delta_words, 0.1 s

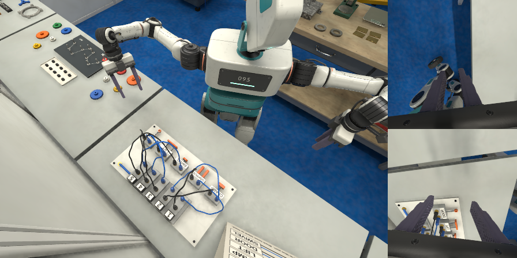R -300 737 628, 19 93 -31, 84 1 54, 80. L 503 711 335, -7 100 5, -60 0 -80, 27. Base. Camera 1767, 0 87 49, 100 0 0

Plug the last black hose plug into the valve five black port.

R right 8 down 1 away 13 tipaway 1 cw 1 L right 0 B500500500
